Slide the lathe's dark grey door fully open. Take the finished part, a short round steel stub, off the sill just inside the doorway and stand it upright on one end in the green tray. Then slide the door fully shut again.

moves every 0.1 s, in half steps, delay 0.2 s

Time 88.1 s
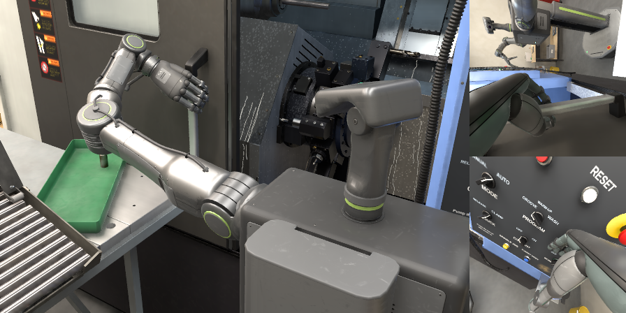C527 R670617441500600500554500584114t518487647i525624648m505625649r485625645l467623622e678584336 L475646613565567535453499588007t517461647i524431647m505442646r485433645l467431629e423631542

L542492461500512500500
L540492462500510500500
L540494462500508500500
L537494463500508500500
L534494464
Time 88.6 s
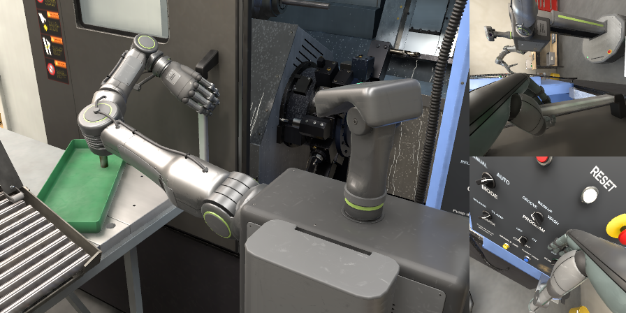C527 R670617440500600500554500584114t518487647i525624648m505625649r485625645l467623622e678584336 L483646608568567529461499592007t518460647i524431647m505441646r485433645l467431629e423631542

L533494465501506498500
L531494466
L527494469500504500500
L524494472
L522494475
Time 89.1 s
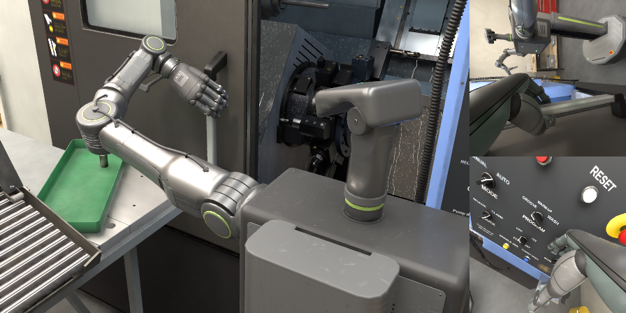C527 R670617440500600500554500584114t518487647i525624648m505625649r485625645l467623622e678584336 L489646604569567527464499593006t518460647i524431647m505441646r485433645l467431629e422630541

hold
Lt502476492i500505498
hold
Lt502477492
hold
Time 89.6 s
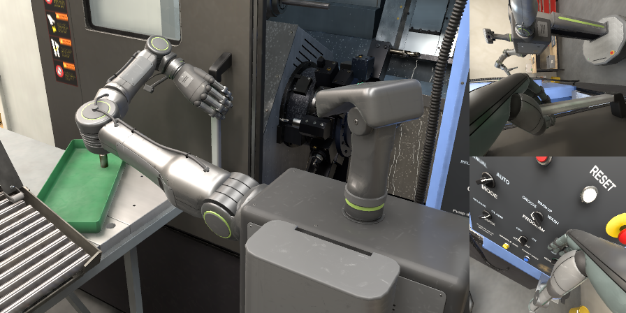C527 R670617440500600500554500584114t518487647i525624648m505625649r485625645l467623622e678584336 L491646603569567527465499594005t518459646i524431647m505441646r485433645l467431630e422630541

hold
L506494483t503468487i500511496m500503499
L513494480t504466485i500512495l501501500
L519494476t504465485m500503499
L526494471l500501500
L534494464
L542494458
L546494454
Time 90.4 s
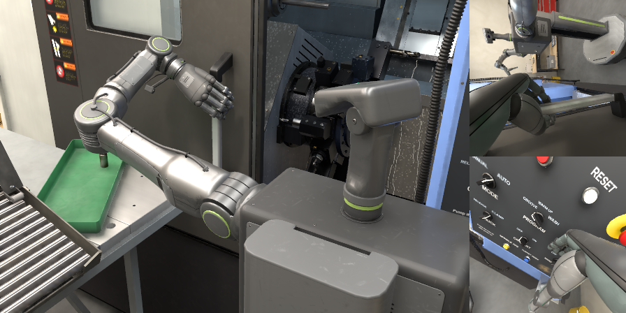C527 R670617441500600500554500584114t518487647i525624648m505625649r485625645l467623622e678584336 L493646602569567527465499594003t519458646i525431647m505444645r485433645l467431630e421628540

L550494451l500501500
L553494449
L557494446
L561492446
L565492443
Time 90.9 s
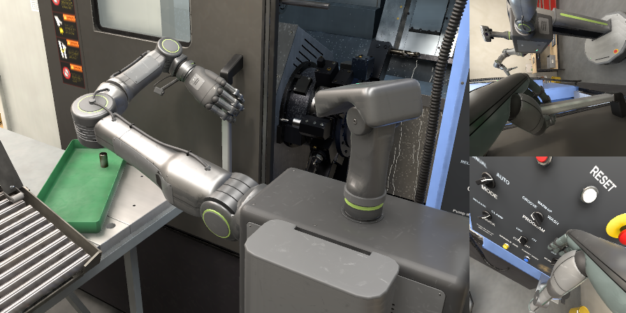C527 R670617440500600500554500584114t518487647i525624648m505625649r485625645l467623622e678584336 L501646597569567527465499594003t519458646i525431647m505444645r485433645l467431630e420623537

L569492441
L574490439498502499500
L578490436
L580490435
L582492432
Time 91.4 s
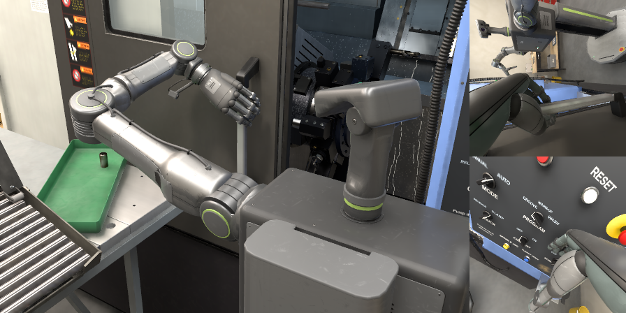C527 R670617441500600500554500584114t518487647i525624648m505625649r485625645l467623622e678584336 L513646589570567527465499594003t520458646i525431647m505444645r485433645l467431630e420623537

L585492431
L585494431
L585494431497500501500
L585494431
L584494428
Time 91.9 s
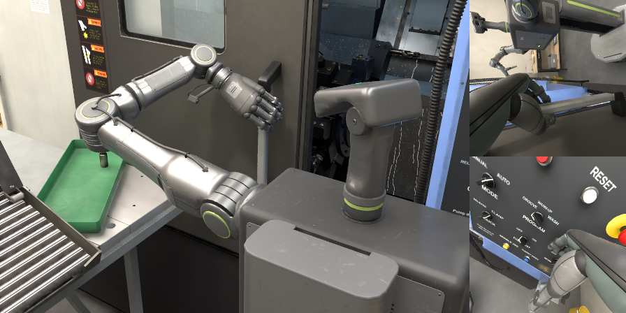C527 R670617440500600500554500584114t518487647i525624648m505625649r485625645l467623622e678584336 L528646580570566527466498594002t520457646i525431647m505444645r485433645l468431630e424632543

L586496429
L587496427
L587496427
L587496427
L586494429
